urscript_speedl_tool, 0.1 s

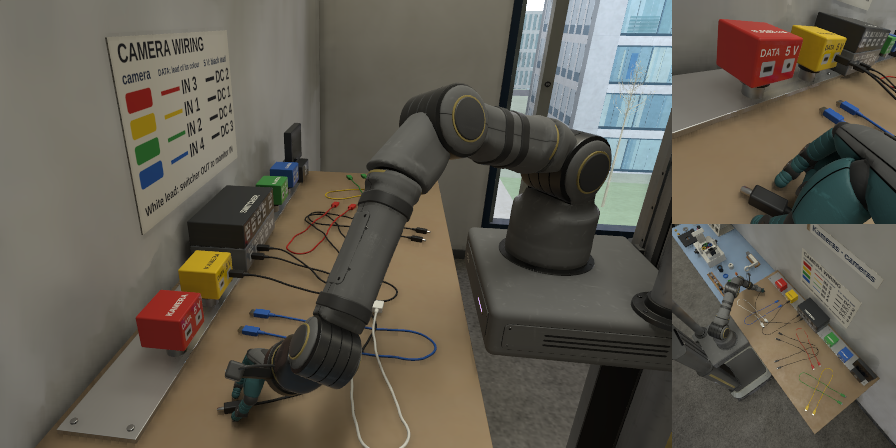R -134 483 478, -49 87 -10, -20 0 98, 17, tips 13 19 104, 12 60 106, 5 36 62. Base. Camera 495, 0 41 91, 100 -1 0

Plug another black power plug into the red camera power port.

speedl(in_tool([0.000, 0.000, 0.000, 0.00, 0.00, 0.00]), a=5)
rq_move(210)
set_thumb([0.001, 0.023, 0.000])
set_index([0.002, -0.042, 0.000])
set_middle([0.000, 0.000, 0.000])
set_base([0.000, 0.000, 0.00])
